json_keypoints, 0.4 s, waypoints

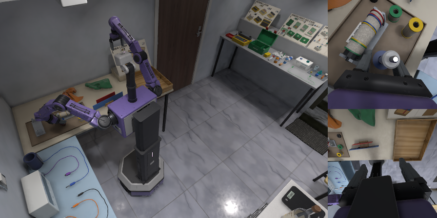R 535 -242 525, 0 0 -100, 0 -100 0, 94. L 537 406 65, 12 -56 -82, -98 -20 0, 57. Base. Camera -757 579 1372, 44 -51 -73, -71 -70 6
{"right": {"points": [534.8, -242.2, 645.0, 534.9, -185.1, 525.0, 535.1, -299.1, 525.0]}, "left": {"points": [522.8, 473.0, 163.6, 499.2, 397.8, 65.2, 574.7, 413.3, 65.4]}, "base": [0.0, 0.0, 0.000]}

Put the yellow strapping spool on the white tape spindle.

{"right": {"points": [534.7, -242.3, 645.0, 534.8, -185.3, 525.0, 535.0, -299.3, 525.0]}, "left": {"points": [520.3, 463.4, 258.8, 496.7, 388.3, 160.3, 572.2, 403.9, 160.6]}, "base": [0.0, 0.0, 0.001]}
